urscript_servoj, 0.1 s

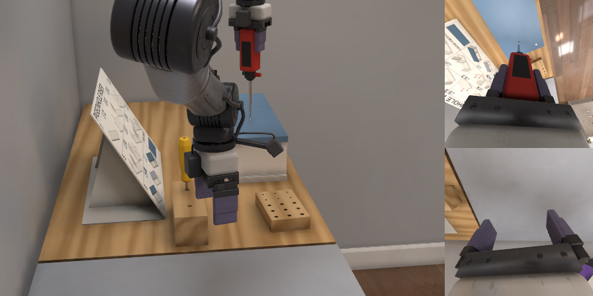R joints 11 62 -115 123 -12 -62 61, -20 -290 997, 0 0 -100, 72 -69 0, 94. L joints -43 67 -98 123 -54 -72 28, -249 313 1128, 1 1 -100, 100 0 1, 42. Torso joints 772. Base. Camera 467 -1162 1477, -45 82 -36, 88 47 -1
servoj([0.1939, 1.0737, -1.9997, 2.1547, -0.2123, -1.0887, 1.0708]) # right
rq_move(0) # right
servoj([-0.7455, 1.1606, -1.7083, 2.1493, -0.9414, -1.2540, 0.4950]) # left
rq_move(142) # left
set_torso([0.772])
set_base([0.000, 0.000, 0.0000])

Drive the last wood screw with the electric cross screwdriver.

servoj([0.1933, 1.0730, -1.9997, 2.1541, -0.2130, -1.0896, 1.0713]) # right
servoj([-0.8018, 1.1876, -1.7269, 1.9972, -1.0546, -1.2003, 0.6769]) # left
rq_move(168) # left
